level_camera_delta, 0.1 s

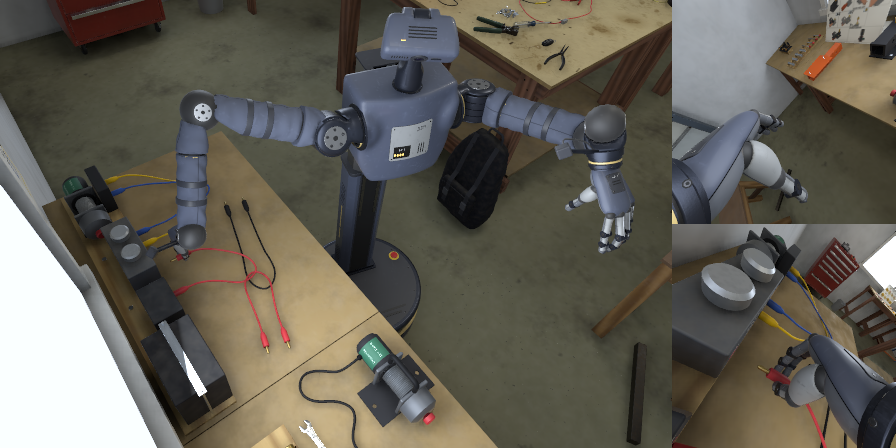R -393 1186 797, -3 100 -2, -55 0 83, 11, tips 15 31 124, 23 57 126, 7 57 125, -10 43 56, -22 41 51. L 577 788 625, 0 100 0, -36 0 93, 96, tips 15 12 123, 21 -106 124, 4 -106 125, -13 -107 122, -28 -104 102. Base. Camera 1248, 4 79 61, 100 -5 0

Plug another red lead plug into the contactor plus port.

R484500487499497501489t501514496i498491497m499495498r500500500l500500500 L500500500 B500500500
